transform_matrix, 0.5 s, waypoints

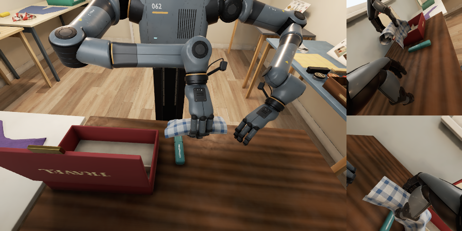R 501 62 199, -6 0 -100, 100 5 -6, 45, tips 16 12 124, 26 73 125, 6 74 124, -15 73 121. L 450 267 92, 2 -7 -100, -51 86 -7, 56, tips 17 -11 124, 27 -83 124, 6 -83 124, -16 -83 121. Base. Camera 852 -59 582, -72 7 -69, 7 100 3
right matrix: -0.052 0.997 -0.060 0.501 0.999 0.052 0.003 0.062 0.006 -0.060 -0.998 0.199; gripper: 0.045; thumb: 0.016 0.012 0.124; index: 0.026 0.073 0.125; middle: 0.006 0.074 0.124; ring: -0.015 0.073 0.121
left matrix: -0.862 -0.506 0.024 0.450 -0.506 0.860 -0.067 0.267 0.014 -0.070 -0.997 0.092; gripper: 0.056; thumb: 0.017 -0.011 0.124; index: 0.027 -0.083 0.124; middle: 0.006 -0.083 0.124; ring: -0.016 -0.083 0.121
base: 0.000 0.000 0.000

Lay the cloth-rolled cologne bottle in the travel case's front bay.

right matrix: -0.178 0.979 -0.095 0.522 0.984 0.177 -0.018 -0.042 0.000 -0.097 -0.995 0.201; gripper: 0.030; thumb: 0.018 0.035 0.120; index: 0.025 0.062 0.122; middle: 0.006 0.068 0.123; ring: -0.015 0.069 0.120
left matrix: -0.950 -0.313 0.021 0.460 -0.313 0.944 -0.100 0.169 0.011 -0.101 -0.995 0.096; middle: 0.006 -0.084 0.124
